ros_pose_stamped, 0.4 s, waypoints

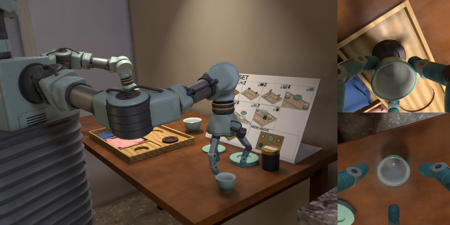R 213 -680 84, 0 0 -100, -36 93 0, 78, tips 0 -47 147, 41 23 147, -41 24 147. L 607 -58 88, 16 -7 -98, 90 -40 18, 47, tips 0 30 146, 27 -16 146, -29 -16 146. Base. Camera -536 -987 442, 82 52 -24, 52 -85 -7
right_pose: {position: {x: 0.2129, y: -0.6798, z: 0.0841}, orientation: {x: -0.182, y: 0.983, z: 0.000, w: 0.002}}
right_gripper: {position: 0.0783}
right_thumb: {thumb_x: 0.0000, thumb_y: -0.0468, thumb_z: 0.1468}
right_index: {index_x: 0.0412, index_y: 0.0235, index_z: 0.1469}
right_middle: {middle_x: -0.0408, middle_y: 0.0238, middle_z: 0.1468}
left_pose: {position: {x: 0.6070, y: -0.0581, z: 0.0882}, orientation: {x: 0.835, y: 0.543, z: 0.048, w: 0.074}}
left_gripper: {position: 0.0472}
left_thumb: {thumb_x: 0.0000, thumb_y: 0.0304, thumb_z: 0.1462}
left_index: {index_x: 0.0272, index_y: -0.0156, index_z: 0.1463}
left_middle: {middle_x: -0.0287, middle_y: -0.0163, middle_z: 0.1463}
base: {forward: 0.0000, left: 0.0000, turn_left: 0.000}

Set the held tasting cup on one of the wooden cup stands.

right_pose: {position: {x: 0.2130, y: -0.6796, z: 0.0840}, orientation: {x: -0.182, y: 0.983, z: 0.000, w: 0.001}}
right_gripper: {position: 0.0782}
right_thumb: {thumb_x: 0.0000, thumb_y: -0.0470, thumb_z: 0.1468}
right_index: {index_x: 0.0413, index_y: 0.0240, index_z: 0.1468}
right_middle: {middle_x: -0.0408, middle_y: 0.0237, middle_z: 0.1468}
left_pose: {position: {x: 0.6067, y: -0.0556, z: 0.0877}, orientation: {x: 0.835, y: 0.543, z: 0.048, w: 0.074}}
left_gripper: {position: 0.0325}
left_thumb: {thumb_x: -0.0010, thumb_y: 0.0232, thumb_z: 0.1441}
left_index: {index_x: 0.0200, index_y: -0.0126, index_z: 0.1443}
left_middle: {middle_x: -0.0176, middle_y: -0.0091, middle_z: 0.1429}
base: {forward: 0.0000, left: -0.0001, turn_left: 0.000}
